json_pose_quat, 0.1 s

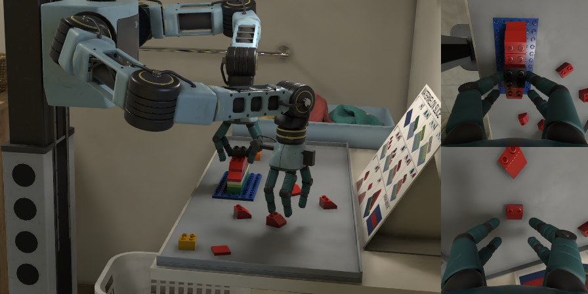R 511 -236 58, 0 0 -100, 42 91 0, 45, tips 19 -31 131, 19 31 131, -19 31 131, -19 -31 131. L 383 -14 97, -1 4 -100, 100 -1 -1, 25, tips 19 21 130, 19 -20 130, -19 -34 132, -19 31 132. Base. Camera 552 -1675 559, -12 96 -26, 99 13 3
{"right": {"position": [0.511, -0.236, 0.058], "rotation": [0.000, 0.216, 0.976, 0.000], "gripper": 0.045, "thumb": [0.019, -0.031, 0.131], "index": [0.019, 0.031, 0.131], "middle": [-0.019, 0.031, 0.131], "ring": [-0.019, -0.031, 0.131]}, "left": {"position": [0.383, -0.014, 0.097], "rotation": [0.015, -0.712, -0.702, -0.011], "gripper": 0.025, "thumb": [0.019, 0.021, 0.130], "index": [0.019, -0.020, 0.130], "middle": [-0.019, -0.034, 0.132], "ring": [-0.019, 0.031, 0.132]}, "base": [0.000, 0.000, 0.000]}

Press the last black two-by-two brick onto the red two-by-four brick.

{"right": {"position": [0.512, -0.236, 0.058], "gripper": 0.046, "middle": [-0.019, 0.031, 0.132]}, "left": {"position": [0.383, -0.014, 0.095], "rotation": [0.012, -0.711, -0.703, -0.006], "gripper": 0.028, "thumb": [0.019, 0.024, 0.130], "index": [0.019, -0.024, 0.130], "middle": [-0.019, -0.036, 0.132], "ring": [-0.019, 0.033, 0.132]}}
